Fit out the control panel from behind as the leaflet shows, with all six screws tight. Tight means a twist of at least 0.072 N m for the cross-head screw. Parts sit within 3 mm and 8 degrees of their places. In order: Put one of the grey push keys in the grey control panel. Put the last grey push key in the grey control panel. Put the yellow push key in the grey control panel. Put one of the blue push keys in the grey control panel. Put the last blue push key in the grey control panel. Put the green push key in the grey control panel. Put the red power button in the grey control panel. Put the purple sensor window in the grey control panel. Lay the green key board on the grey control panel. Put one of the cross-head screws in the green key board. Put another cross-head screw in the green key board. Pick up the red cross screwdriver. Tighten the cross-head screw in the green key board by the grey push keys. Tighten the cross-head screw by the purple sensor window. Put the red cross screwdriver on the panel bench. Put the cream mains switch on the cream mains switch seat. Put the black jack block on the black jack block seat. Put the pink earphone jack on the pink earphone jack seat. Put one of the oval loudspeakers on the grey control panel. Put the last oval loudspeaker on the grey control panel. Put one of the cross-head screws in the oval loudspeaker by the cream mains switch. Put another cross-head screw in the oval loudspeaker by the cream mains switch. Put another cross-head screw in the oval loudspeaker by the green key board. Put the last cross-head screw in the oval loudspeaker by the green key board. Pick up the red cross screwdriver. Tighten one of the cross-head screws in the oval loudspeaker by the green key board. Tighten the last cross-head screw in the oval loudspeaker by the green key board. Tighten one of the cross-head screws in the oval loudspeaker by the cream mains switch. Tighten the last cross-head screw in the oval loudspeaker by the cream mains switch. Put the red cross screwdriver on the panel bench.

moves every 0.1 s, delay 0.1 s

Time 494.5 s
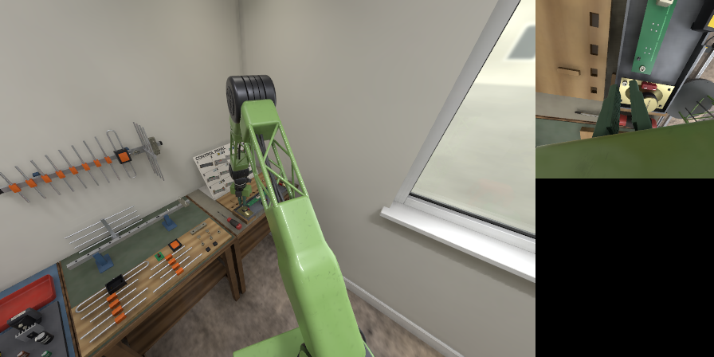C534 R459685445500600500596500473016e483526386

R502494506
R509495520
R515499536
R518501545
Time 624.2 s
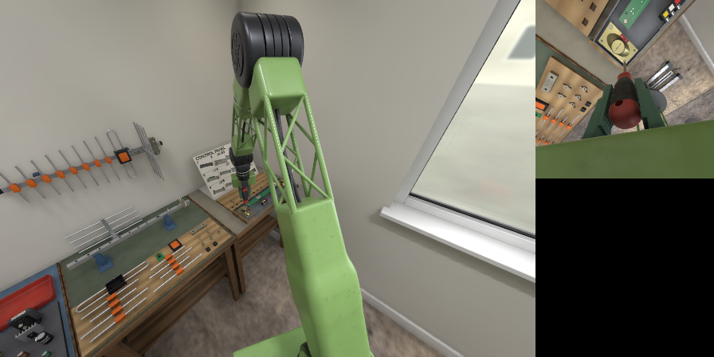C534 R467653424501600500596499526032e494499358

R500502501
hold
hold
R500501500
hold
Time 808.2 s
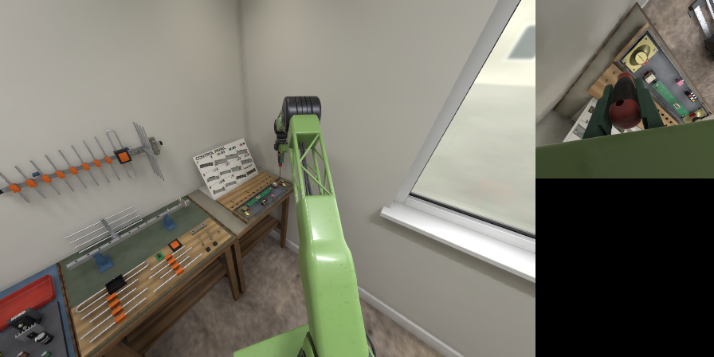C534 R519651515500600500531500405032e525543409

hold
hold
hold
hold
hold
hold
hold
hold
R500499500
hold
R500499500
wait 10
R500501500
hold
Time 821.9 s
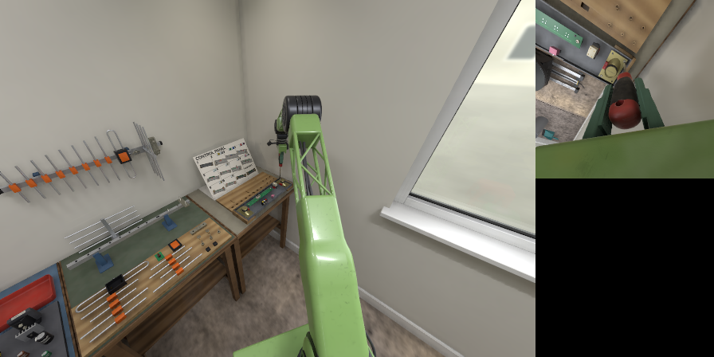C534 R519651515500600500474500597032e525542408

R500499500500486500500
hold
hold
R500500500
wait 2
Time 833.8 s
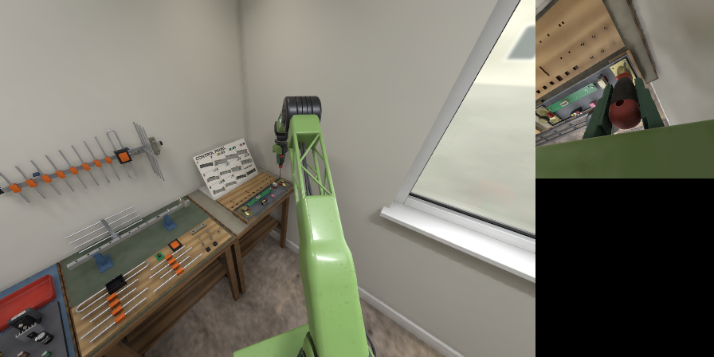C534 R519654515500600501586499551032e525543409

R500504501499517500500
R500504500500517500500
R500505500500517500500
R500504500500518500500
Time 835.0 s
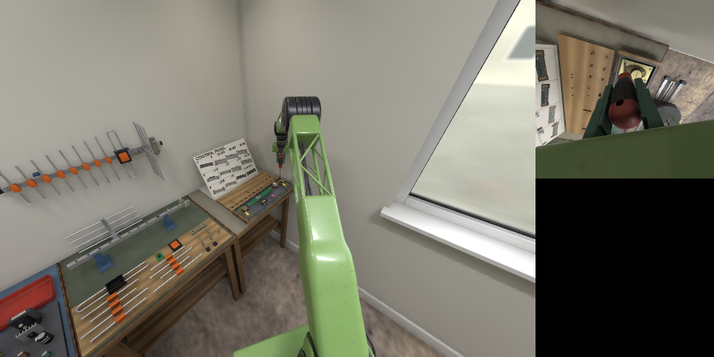C534 R519654515501600501597500475032e525543409

R500505500500518500500
R500504500500517500500
R500504500500517500500
R500504500500517500500
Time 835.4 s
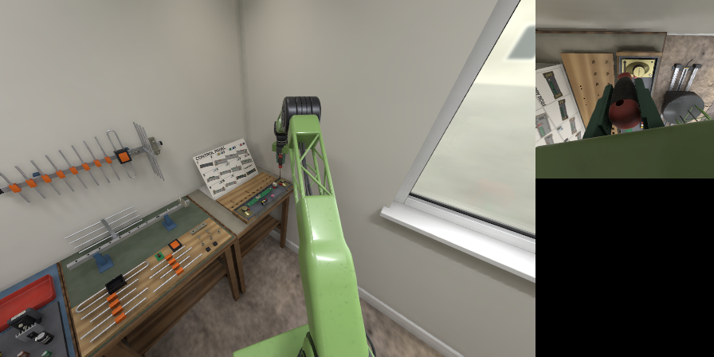C534 R519654515501600501587500451032e525543409

R500504500500517500500
R500505500500517500500
R500504500500518500500
R500504500500518500500
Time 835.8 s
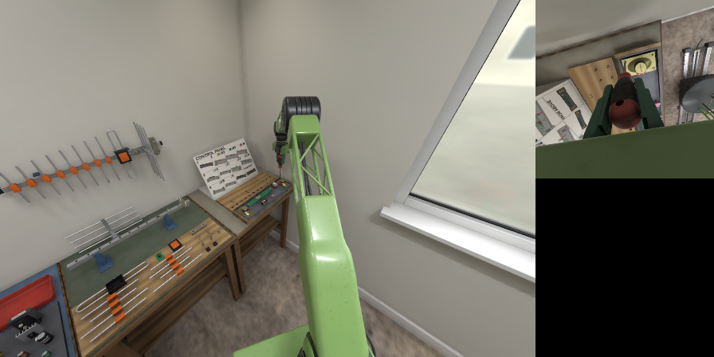C534 R519654515501600501571500429032e525543409

R502504500500517501500
R502504501499517501500
R500504501499517500500
R499505500500517499500
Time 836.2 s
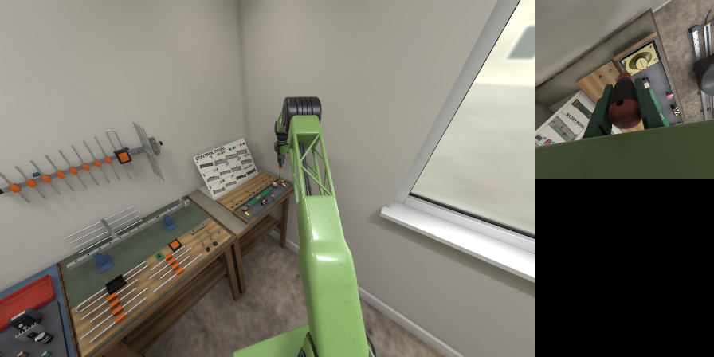C534 R520654515500600500550500414032e525544409

R499504499501518499500
R500504500500518500500
R500504500500517500500
R502505500500517501500
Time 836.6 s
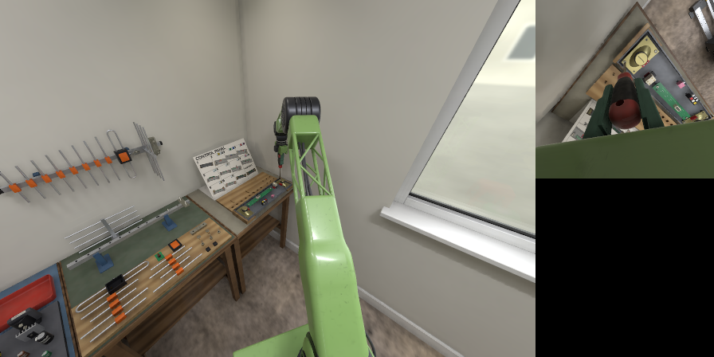C534 R519654515501600500526500403032e525543409

R501505500500517500500
R501504499500517500500
R499504500500517499500
R501504501499518500500
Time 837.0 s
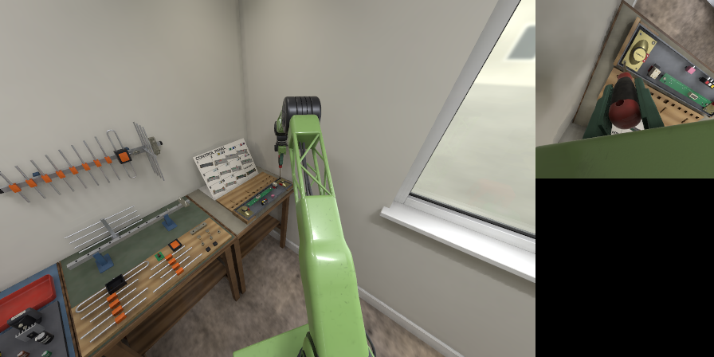C534 R519654515501600501500501400032e525543409

R500505501499518500500
R500504500500517500500
R499504500500517499500
R501504500500517500500
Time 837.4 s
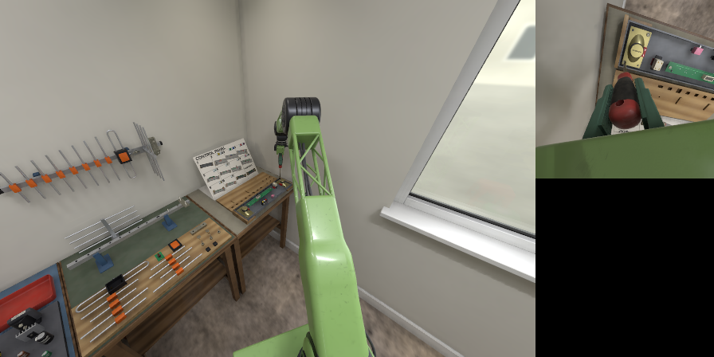C534 R519654515501600500473500404032e525544410

R502505498501517501500
R500505500500517500500
R500505501499518499500
R499505499500518499500
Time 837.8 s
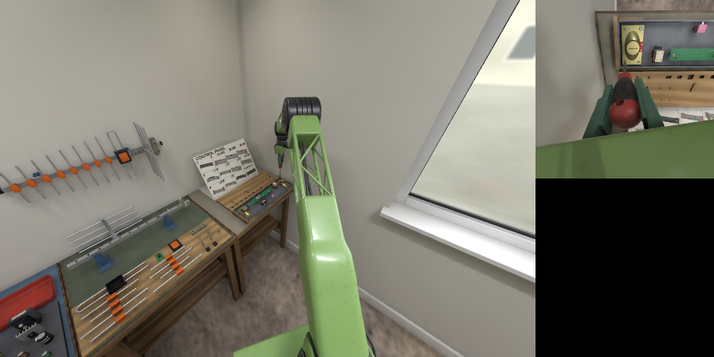C534 R520654515501600499449500414032e525544409

R500505499501517500500
R500504500500517500500
R500502501499512500500
R500500500500503500500
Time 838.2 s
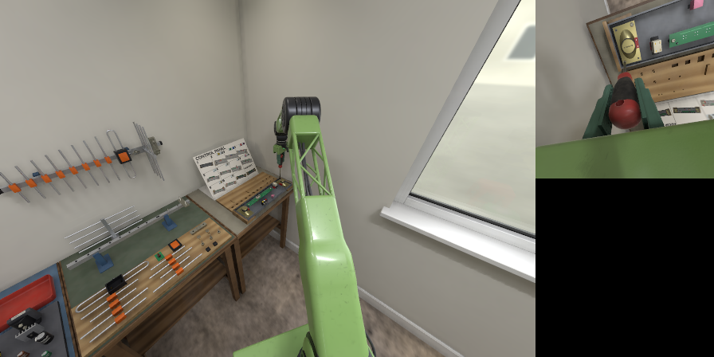C534 R519654515501600500431501428032e525544409

R500498500500498500500
R500498500500496500500
R500498500500496500500
R500499500
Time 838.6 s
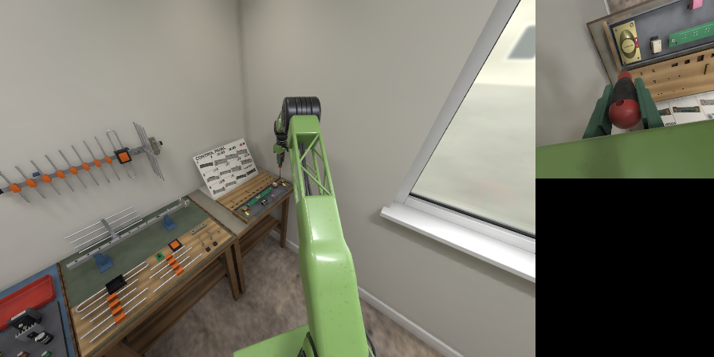C534 R519653515501600500434501425032e525543409

R500498499
R500498500
R500498500
hold
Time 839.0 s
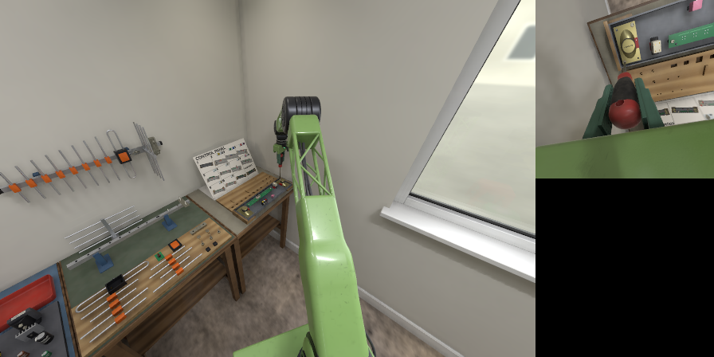C534 R519652515501600500434501425032e525543409

hold
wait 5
R501500500500497501500
R501500500500483501500
R500499500500468500500
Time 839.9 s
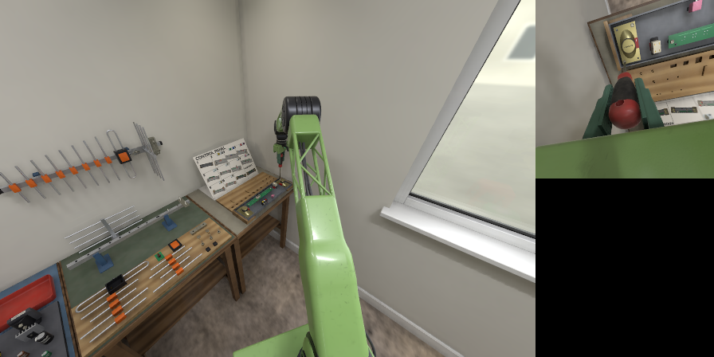C534 R520652515500600500439500421032e525543409

R500499500500462500500
R500500500500461500500
R500500500500461500500
R500500500500461500500
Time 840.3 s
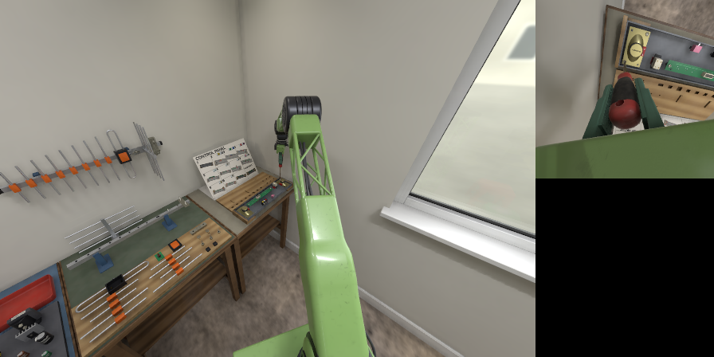C534 R520652515500600500492500400032e525543409

R500500500500461500500
R500500500500461500500
R500500500500460500500
R500499500500460500500
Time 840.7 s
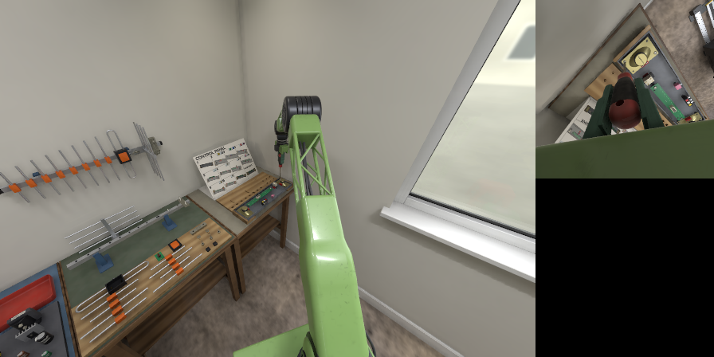C534 R520652515500600500551500414032e525543409

R500500501500461500500
R499500500500461499500
R499500500500461499500
R500499500500461500500
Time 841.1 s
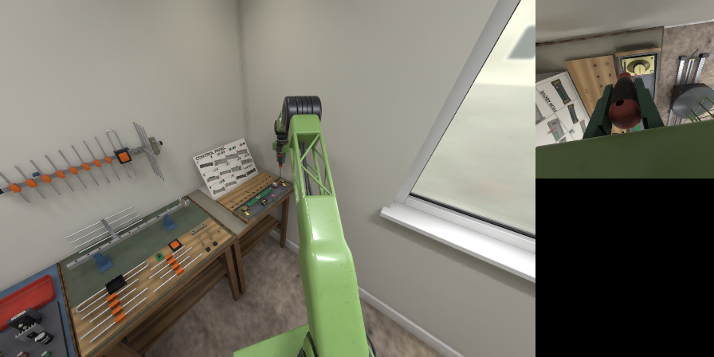C534 R519652515501600501591500459032e525543408

R501499500500460500500
R500500500500460500500
R500500500500461500500
R501500500500461500500
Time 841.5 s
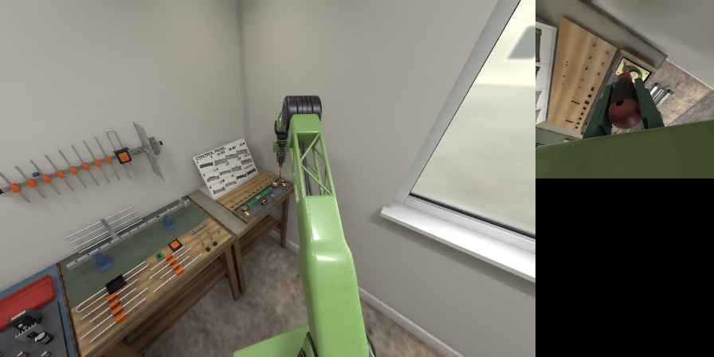C534 R519652515500600501598500519032e525542408

R500499500500461500500
R500499500500461500500
R500500500500463500500
R500500500500477500500
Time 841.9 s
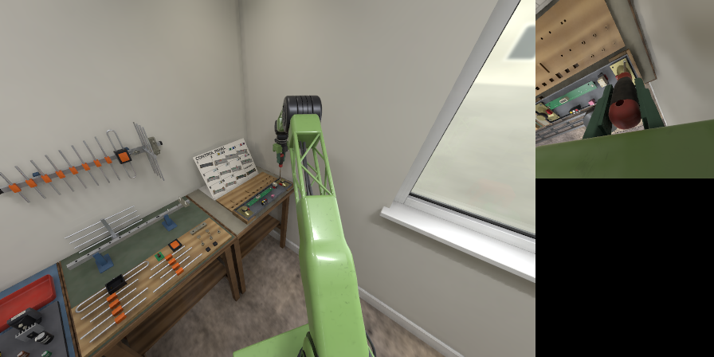C534 R520652515500600501570500571032e526542408

hold
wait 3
R500500500
R500502500
R500503500
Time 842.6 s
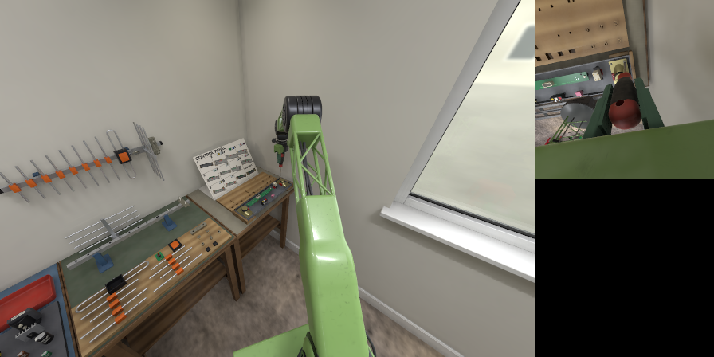C534 R519652515500600501561500580032e525543409

R500502500
R500501500
R500502500
R500503500
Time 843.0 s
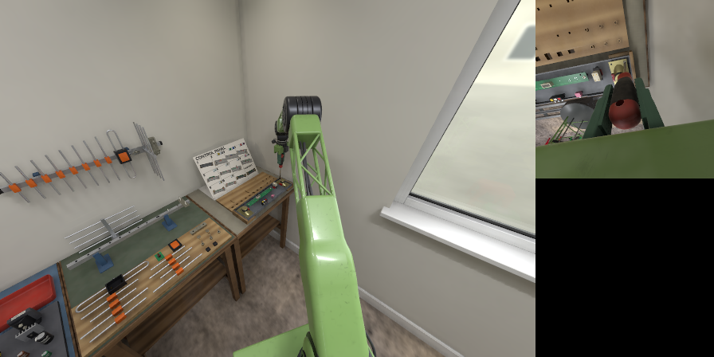C534 R519653515499600501561500579032e526543409

R500503500
hold
hold
hold
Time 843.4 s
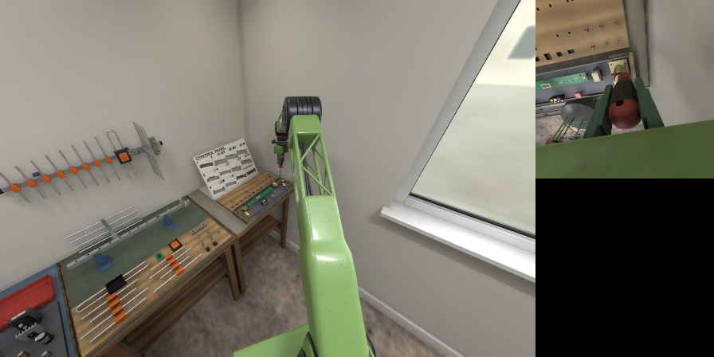C534 R519654515499600501561500579032e525543409

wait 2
R500503500
hold
R500504500
R500504500500506500500
R500504500500516500500
R500504500500523500500
R500504500500526500500
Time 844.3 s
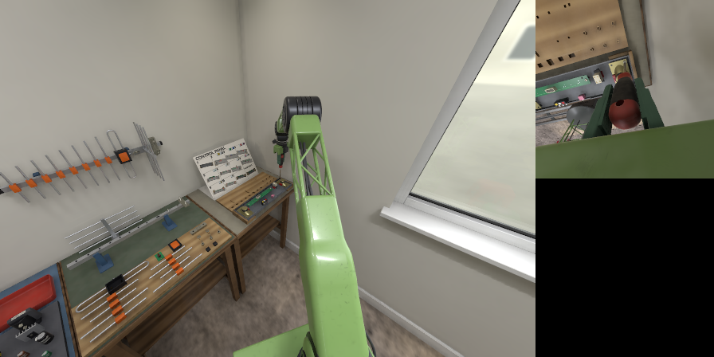C534 R519654515500600501573500569032e525543409

R500504501499527500500
R500504501499526500500
R500504500500526500500
R501504499501526500500
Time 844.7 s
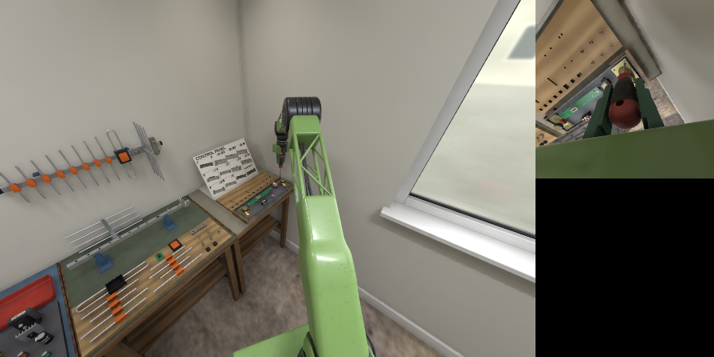C534 R519654515500600500594500535032e525543409

R501504500500526500500
R499505501499527499500
R499505500500527499500
R501504500500526500500
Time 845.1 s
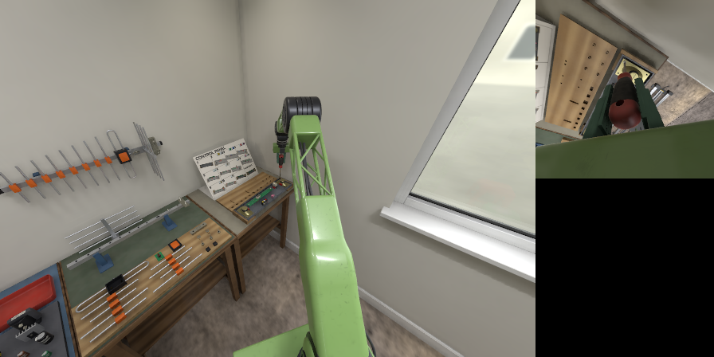C534 R519654515501600500600499495032e525543409

R502504500500526501500
R500504500500526500500
R500504500500526499500
R499504500500527499500
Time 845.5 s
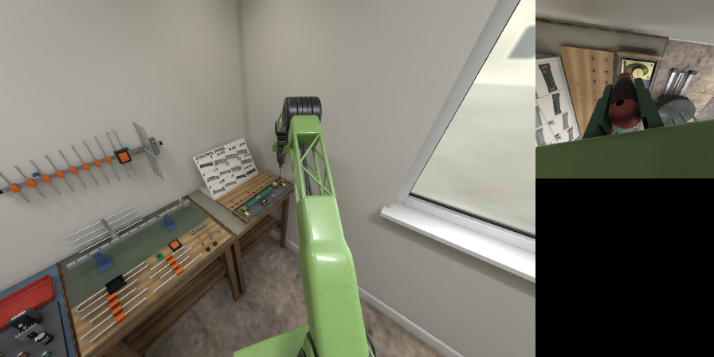C534 R520654515500600501590500457032e525543409

R500505500500527500500
R500504500500526500500
R500504500500526500500
R500504500500526500500
